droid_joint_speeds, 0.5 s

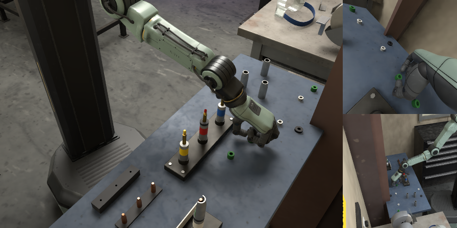R joints -17 27 49 13 -42 -22, 694 237 11, -1 0 -100, 85 52 -1, 17, tips 22 31 128, 23 81 130, 8 52 89, -14 48 80. Torso joints 835. Base. Camera 1077 -351 767, -57 43 -70, 60 80 0

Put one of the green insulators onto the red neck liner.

[0.00, 0.05, -0.16, 0.03, 0.11, -0.04, 0.92, 0.000, 0.012, 0.000, 0.001, -0.013, 0.000, 0.000, 0.000, 0.000, 0.000, 0.000, 0.000, 0.000, 0.000, 0.000, 0.000]
